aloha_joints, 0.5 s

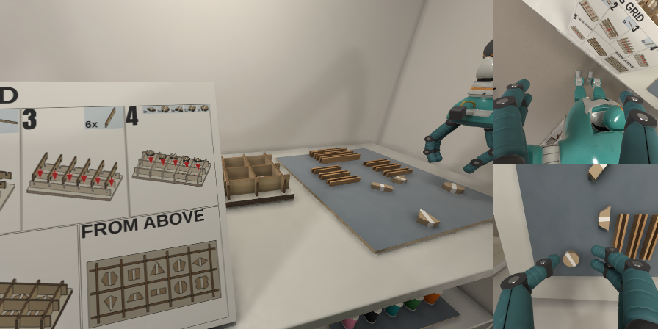R joints 45 131 -105 96 149 -37 -34, 82 -694 92, 0 0 -100, 89 -46 0, 45, tips 0 -32 146, 12 30 147, -12 30 147. L joints 120 65 -53 107 -53 115 -8, 338 154 454, 0 0 -100, 0 -100 0, 126, tips 0 75 145, 12 -74 147, -12 -74 147. Torso joints 463. Base. Head -46 25. Camera 171 -66 263, 63 -65 -42, -72 -70 0
[2.095, 1.143, -0.920, 1.870, -0.930, 2.007, -0.146, 1.00, 0.000, 0.075, 0.145, 0.012, -0.074, 0.147, -0.012, -0.074, 0.147, 0.777, 2.280, -1.827, 1.678, 2.600, -0.639, -0.587, 0.36, 0.000, -0.032, 0.146, 0.012, 0.030, 0.147, -0.012, 0.030, 0.147, 0.463, 0.000, 0.000, 0.000, -0.798, 0.438]

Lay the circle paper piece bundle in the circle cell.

[2.092, 1.142, -0.922, 1.871, -0.932, 2.006, -0.148, 1.00, 0.000, 0.075, 0.145, 0.012, -0.074, 0.147, -0.012, -0.074, 0.147, 1.025, 2.175, -2.155, 1.523, 2.673, -0.612, -0.606, 0.36, 0.000, -0.032, 0.146, 0.012, 0.031, 0.147, -0.012, 0.031, 0.147, 0.464, 0.000, 0.000, 0.000, -0.797, 0.437]
